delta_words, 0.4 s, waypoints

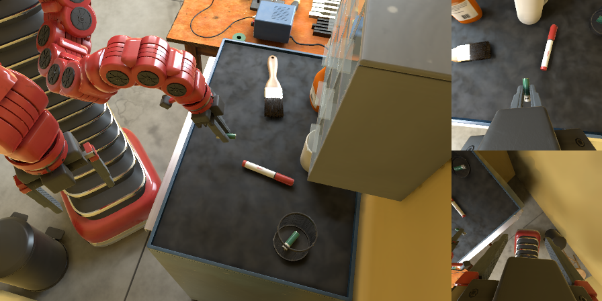R -248 545 224, 0 100 0, -86 0 -51, 80. L -15 752 464, 37 93 -3, -9 1 -100, 13. Camera 814, -2 87 49, 100 2 0

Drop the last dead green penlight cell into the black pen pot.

R right 0 L right 82 up 51 near 144 tipnear 3 cw 11 tipright 8 close 12
